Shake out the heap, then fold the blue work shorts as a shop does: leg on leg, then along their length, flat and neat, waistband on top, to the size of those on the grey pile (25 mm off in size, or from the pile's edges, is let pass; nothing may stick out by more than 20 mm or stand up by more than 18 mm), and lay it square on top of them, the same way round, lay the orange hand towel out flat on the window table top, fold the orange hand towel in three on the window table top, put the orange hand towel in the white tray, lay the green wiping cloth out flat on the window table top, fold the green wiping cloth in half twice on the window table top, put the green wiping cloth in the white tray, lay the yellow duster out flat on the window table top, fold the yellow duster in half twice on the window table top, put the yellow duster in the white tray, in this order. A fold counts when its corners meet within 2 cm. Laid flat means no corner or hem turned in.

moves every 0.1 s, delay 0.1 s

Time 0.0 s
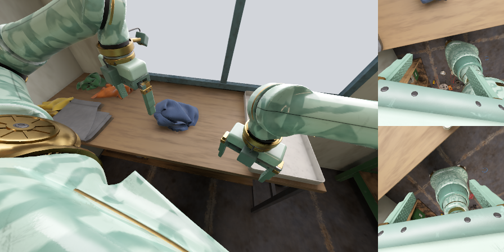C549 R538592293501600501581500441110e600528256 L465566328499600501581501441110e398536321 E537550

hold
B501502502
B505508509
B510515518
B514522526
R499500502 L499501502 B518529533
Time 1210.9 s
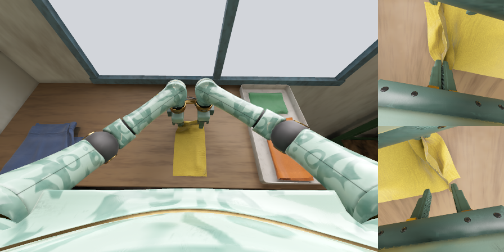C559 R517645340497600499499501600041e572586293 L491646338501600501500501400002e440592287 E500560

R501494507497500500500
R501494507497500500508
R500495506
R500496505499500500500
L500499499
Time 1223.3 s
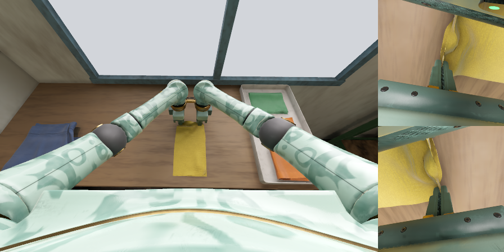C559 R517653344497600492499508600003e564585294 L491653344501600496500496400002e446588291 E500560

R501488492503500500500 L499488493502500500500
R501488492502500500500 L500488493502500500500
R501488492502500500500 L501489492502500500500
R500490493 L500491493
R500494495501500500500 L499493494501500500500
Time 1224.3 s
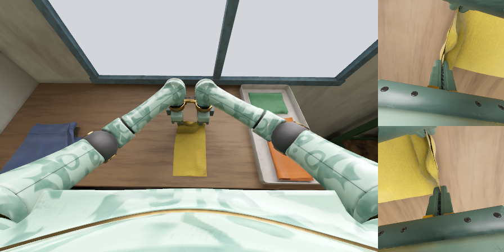C559 R517645339497600499499500600003e572586292 L491645339502600501501501400002e440591287 E500560

R500494495 L500493495501500500500
R500490493501499500500 L499490492
R500486491502499500500 L500487490501500500500
R500484489 L500485489502500500500
R500484489501500500500 L499485489
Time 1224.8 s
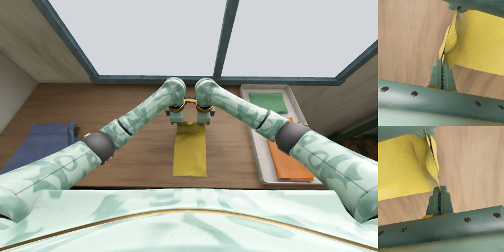C559 R517640336497600502498498600003e575586292 L491640336503600503500503400002e437592286 E500560

R500485488501500500500 L498485488501500501500
R501487487501500500500 L499486487501500501500
R501489486501500500500 L501488486501500500500
R500490485501500499500 L502489484501500500500
R500490484501500499500 L501489484501500500500
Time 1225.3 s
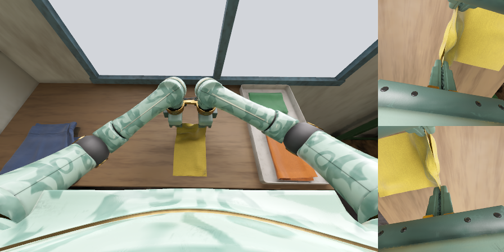C559 R517633329497600504498496600003e580585292 L491633329502600506501506400002e433593284 E500560

R499490484501500500500 L499490485501500500500
R500491484501500500500 L499491484501500500500
R500492484502500500500 L500492482501500500500
R500495482 L500494481501500500500e494503495
R500498481501500500500 L499496481501500501500
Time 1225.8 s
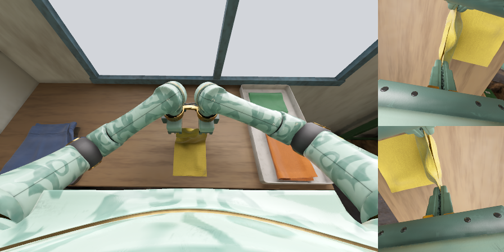C559 R517628320497600508498492600003e584585291 L491628320503600509501509400002e429594283 E500560

R500499481501500500500 L499498481501500501500
R500498482501500500500 L499500483502500500500
R500498485501500499500 L500500487
R501499490 L501499491
R501499496e500503497 L500499495
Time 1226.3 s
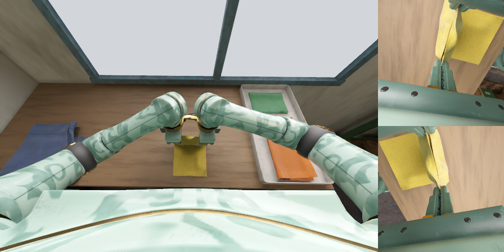C559 R517627311497599510498490599003e587585289 L491627312502599512501512401002e426595280 E500560

R501500498500500500500 L500500498
R500500499
hold
hold
hold
B499500500
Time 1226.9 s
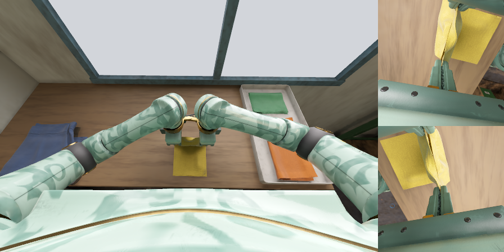C559 R518628311497599510498490599003e587586288 L491627311502599511501511401002e426595280 E500560

B491500500
B477500500
B468500499
B469500499
B480500500
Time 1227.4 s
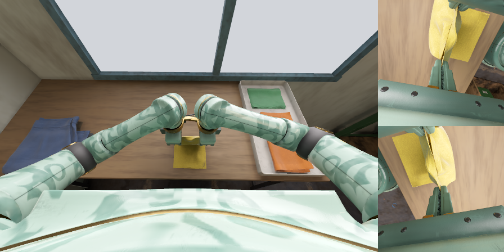C559 R517627311497599510498490599003e587586291 L491627311502599511501511401002e426595283 E500560

hold
hold
hold
hold
hold
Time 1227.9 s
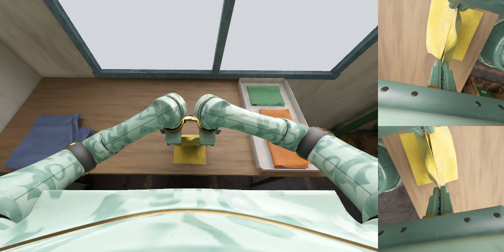C559 R518628311497599510498490599003e587586288 L491627311502599511501511401002e426595280 E500560

hold
hold
hold
hold
hold
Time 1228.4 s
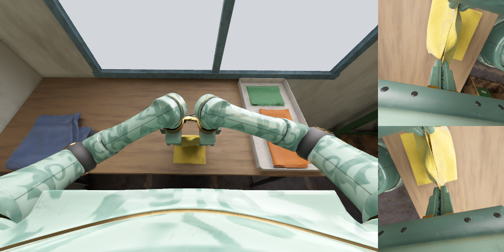C559 R518628311497599510498490599003e587586288 L491627311502599511501511401002e426595280 E500560

hold
hold
hold
R500498502 L500497502
R499496505 L499494505
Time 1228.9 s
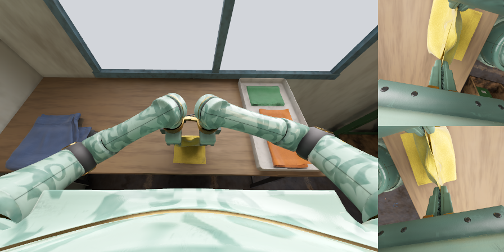C559 R518627311497599510498490599003e587586288 L491627311502599511501511401002e426595280 E500560

R499492509499500500500 L499491508499500500500e497489513
R499490512498500500500 L499489510e495483519
R498489513 L499489512499500500500
R498488512499500500500 L499489512498500500500
R499488512499500500500 L499489512
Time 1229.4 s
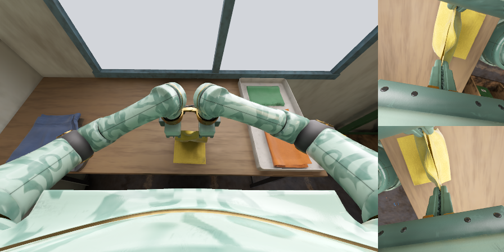C559 R517623316497600508498492600003e585583292 L490622316502600510501510400002e425589286 E500560

R499491512498500501500 L498489513499500500500
R500493514 L499492515498500500500
R501495515499500500500 L500495516
R500496515498500500500 L500496515499500500500
R500496514 L499496515499500500500
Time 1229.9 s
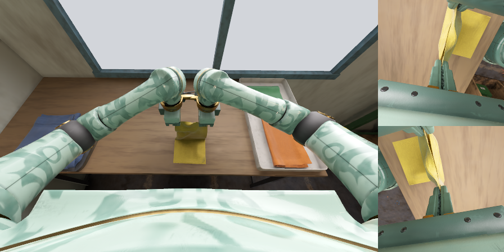C559 R517619324497600505498495600003e583579296 L490618324502600506501506400002e426585292 E500560

R500496512499500500500 L500497512499500500500
R501497509 L501498508499500500500
R501498504 L500498504
L500499501
hold
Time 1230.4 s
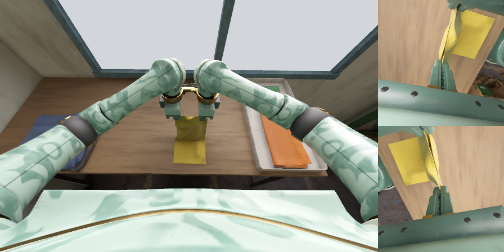C559 R516618329496600503498497600003e582577298 L490617329502600504501504400002e428583294 E500560

hold
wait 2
R500502503 L500503502
R500506506499500500500e495505498 L499506505e506506496
R501509509 L499510509499500500500
R501511511499500500500 L500513512
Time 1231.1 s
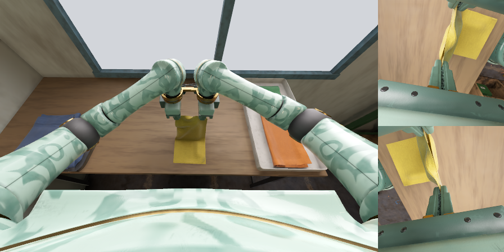C559 R517619330496600502498498600003e581578297 L490619330502600504500504400002e429584293 E500560

R501512512 L500514514499500500500
R500512513499500500500 L500513513499500500500
R499512512 L499513511
R499512509 L499514508
R499511502502501500500 L500513501502500500500
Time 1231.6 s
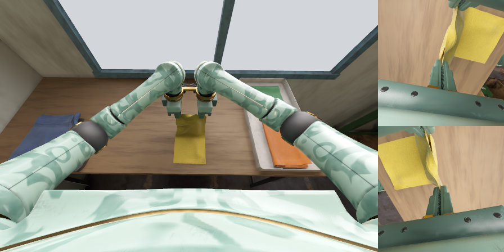C559 R517626337496600500498500600003e577580297 L490627337502600502500502400002e434586292 E500560

R499510494503501500500 L500510493503500500500
R500508486504500500500 L500507486504500500500
R501505482504500500500 L500504482504500500500
R501503481503500500500 L500501481503500500500e493510488
R500501481503500500500 L500500481503500501500
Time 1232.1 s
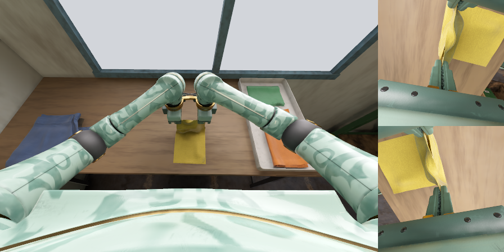C559 R517631332496600506499494600003e579584293 L490631332502600508500508400002e432591287 E500560

R500500481504500499500e506508490 L500500481504500501500
R500500480504500499500 L500501481504500500500
R500503480504500500500 L499503481504500500500
R499505482504500500500 L500505482504500500500
R499505483505500500500 L500506482505500500500
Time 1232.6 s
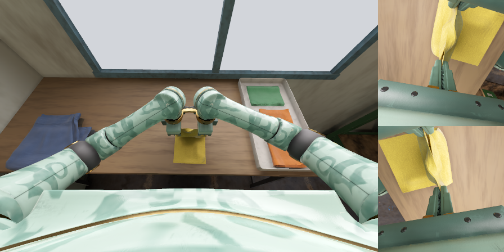C559 R517632322497599513499487599003e583588288 L490632322502599515500515401002e428595281 E500560

R499506483505500500500 L499508482505500500500
R500507483505500500500 L500508483505500500500
R500508484506500500500 L500508484506500500500
R500510485507500500500 L501510485507500500500
R499512485508500500500 L500512487508500500500
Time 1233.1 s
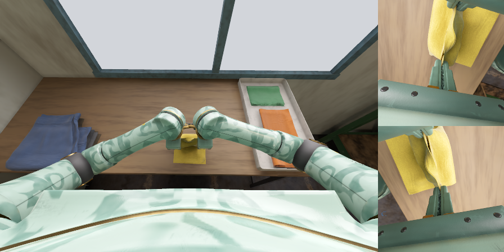C559 R516636313496597524499476597003e585592282 L490636313502597525501525403002e424599273 E500560

R500513486508500500500 L500512487508500500500
R500512488507500500500 L499511487507500500500
R500510490506500500500 L500508489506500500500
R500506492504499500500 L500505492504500500500
R500503495502499500500 L500503495502500500500
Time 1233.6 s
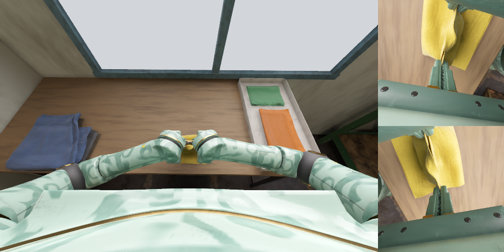C559 R516642307496593536499464593003e588597275 L490642307502593537501537407002e421602266 E500560

R500501498501500500500
hold
hold
R500497503498500500500 L500497503499500500500
R500493507496500500500 L501493507497500500500
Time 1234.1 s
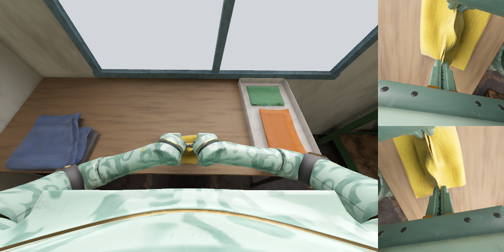C559 R516642306496593537499463593003e588597274 L490642306502592538501538408002e420602265 E500560

R500489512495500500500 L501490512494500500500
R500486516493500500500 L500488516492500500500
R500485517492500500500 L500486519492500500500
R500484518492500499500 L500486519492500500500
R499484517492500500500 L500486518492500500500
